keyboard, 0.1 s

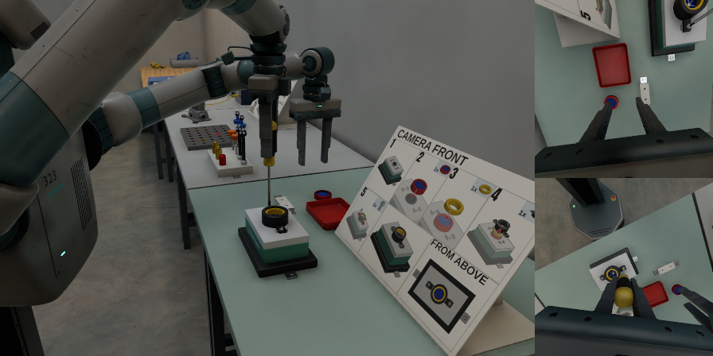R 2 279 862, 0 100 0, 28 0 96, 29. L 123 373 1061, 0 100 0, -95 0 -30, 56. Base. Camera 511, 0 37 93, 100 1 0

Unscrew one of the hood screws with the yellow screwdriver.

R> e8 x9
